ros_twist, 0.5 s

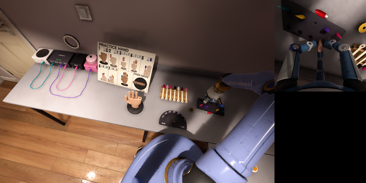R 599 -16 55, 9 -5 -99, -13 99 -7, 25, tips 0 -21 147, 18 10 146, -18 10 146. Base. Head 33 59. Camera -3 188 825, 43 28 -86, 54 -84 0

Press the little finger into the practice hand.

twist: {linear: {x: 0.000, y: 0.000, z: 0.002}, angular: {x: 0.00, y: 0.00, z: 0.00}}
gripper: {position: 0.016}
thumb: {thumb_x: 0.000, thumb_y: 0.009, thumb_z: 0.000}
index: {index_x: -0.008, index_y: -0.004, index_z: -0.001}
middle: {middle_x: 0.009, middle_y: -0.004, middle_z: 0.000}
cmd_vel: {linear: {x: 0.000, y: 0.000}, angular: {z: 0.000}}
head: {pan: 0.00, tilt: 0.00}
